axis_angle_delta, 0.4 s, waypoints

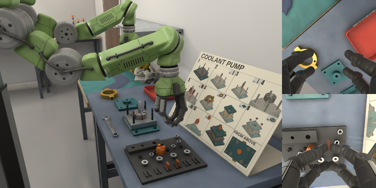R 562 -224 103, 6 -10 -99, 98 20 4, 0, tips 18 -8 146, 18 9 147, -18 5 146, -18 -7 146. L 480 286 170, 0 0 -100, 89 -46 0, 55, tips 19 35 146, 18 -36 146, -18 -35 147, -18 35 146. Base. Camera 369 -899 481, 13 92 -38, 99 -14 -1

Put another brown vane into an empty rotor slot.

right position: -6.5 13.6 4.0; rotation: -0.81 -0.57 -0.12 2.5; gripper: 0.1; thumb: 0.0 0.7 -0.3; index: 0.0 -0.9 -0.4; middle: 0.0 -0.9 -0.4; ring: 0.0 0.9 -0.4
left position: 0.0 0.0 0.0; rotation: 0.04 -1.00 -0.01 0.1; gripper: 5.5; thumb: 0.0 0.0 0.0; index: 0.0 -0.1 0.0; middle: 0.0 0.0 0.0; ring: 0.0 0.0 0.0
base: 0.0 0.0 0.0
